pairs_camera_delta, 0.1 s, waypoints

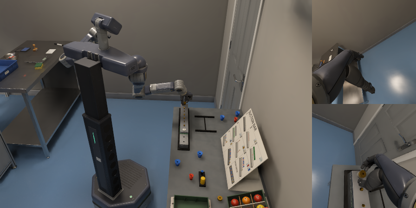R 221 -12 1944, 2 82 56, 60 -46 65, 32, tips 15 23 124, 24 71 125, 6 70 125, -10 40 66, -22 39 59. L -455 -445 2163, 3 83 56, 0 56 -83, 96, tips 15 12 123, 21 -106 124, 4 -106 125, -13 -107 122, -28 -104 102. Base. Camera 2023, -2 -83 -56

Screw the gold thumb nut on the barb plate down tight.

R: position x=+1 y=+1 z=+0 rotation rx=+0.0 ry=+0.6 rz=+0.8 grip=-22 thumb thumb_x=+0 thumb_y=+12 thumb_z=+0 index index_x=+0 index_y=-12 index_z=+0 middle middle_x=+0 middle_y=-12 middle_z=+0 ring ring_x=+0 ring_y=+0 ring_z=+0 little little_x=+0 little_y=+0 little_z=+0 | L: position x=+1 y=+0 z=+0 rotation rx=+0.0 ry=+0.0 rz=+0.1 | base forward=+0 left=+1 turn_left=+0.1
